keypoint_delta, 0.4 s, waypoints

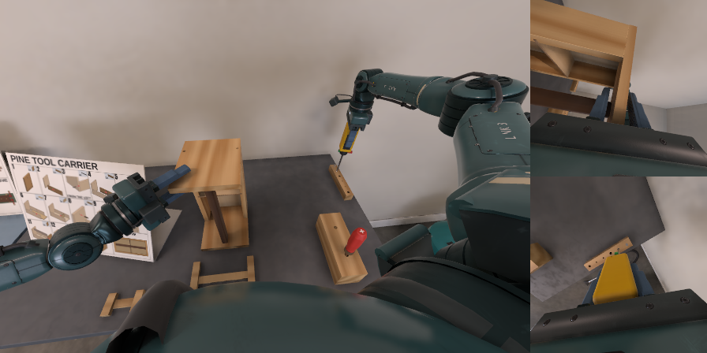R 312 399 596, 1 100 0, 22 0 98, 42. L -178 300 301, 64 0 77, 0 -100 0, 32. Base. Head -26 45. Camera 591, 0 70 71, 100 0 0

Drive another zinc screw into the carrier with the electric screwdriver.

R500500497496500513503500491 L500500500 E500500
